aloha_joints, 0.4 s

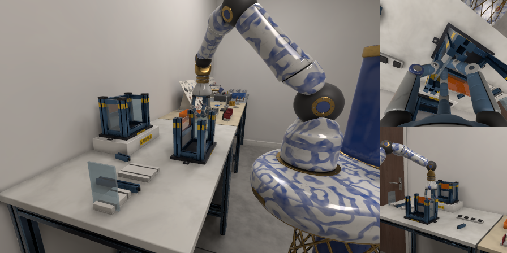R joints 32 38 -50 94 32 62 -149, 253 -446 154, 0 -1 -100, 52 85 0, 7, tips 0 -9 146, 11 7 146, -10 7 146. Torso joints 595. Base. Camera 495 427 355, -20 -94 -28, -98 21 1
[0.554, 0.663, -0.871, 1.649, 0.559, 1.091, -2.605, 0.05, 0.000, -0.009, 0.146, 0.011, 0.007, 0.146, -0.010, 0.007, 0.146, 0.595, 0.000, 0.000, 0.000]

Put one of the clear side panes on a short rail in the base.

[0.546, 0.666, -0.879, 1.655, 0.567, 1.088, -2.611, 0.04, 0.000, -0.008, 0.146, 0.011, 0.006, 0.146, -0.011, 0.007, 0.146, 0.595, 0.000, 0.000, 0.000]
